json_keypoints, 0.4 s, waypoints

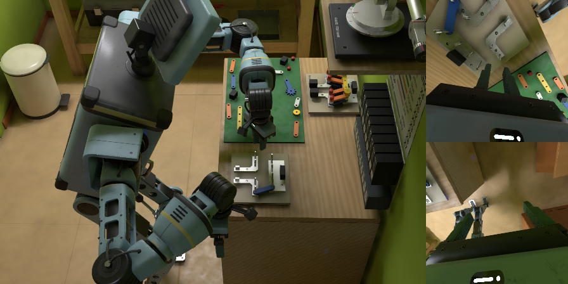R 329 -383 221, 0 0 -100, 0 -100 0, 110. L 434 42 102, 0 -1 -100, -60 80 -1, 27. Base. Camera 417 -1182 1563, -7 64 -76, 100 5 -5
{"right": {"points": [328.9, -383.3, 341.3, 328.9, -318.2, 221.4, 328.9, -448.2, 221.2]}, "left": {"points": [433.3, 42.7, 222.1, 419.6, 60.7, 101.9, 447.7, 23.3, 102.2]}, "base": [0.0, 0.0, 0.000]}

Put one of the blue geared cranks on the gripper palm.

{"right": {"points": [328.8, -383.2, 341.5, 328.9, -318.2, 221.5, 328.9, -448.2, 221.5]}, "left": {"points": [417.8, 184.4, 210.8, 399.1, 198.0, 90.7, 436.8, 170.2, 90.8]}, "base": [-0.1, 0.1, 0.000]}
